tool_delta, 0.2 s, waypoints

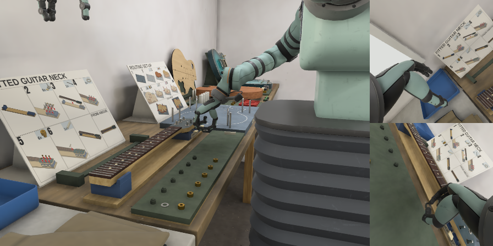R 68 281 1036, 0 100 0, -99 0 -14, 5, tips 15 25 91, 15 49 92, 5 37 55. L -227 -61 631, 0 100 0, 94 0 -33, 70, tips 12 2 105, 18 -80 105, 3 -81 105. Base. Camera 329, 0 24 97, 100 0 0

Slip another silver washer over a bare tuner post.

R483493496500500500495t501506498i501495498m500500500 L500500501t500500500i500500500m500500500 B500500500
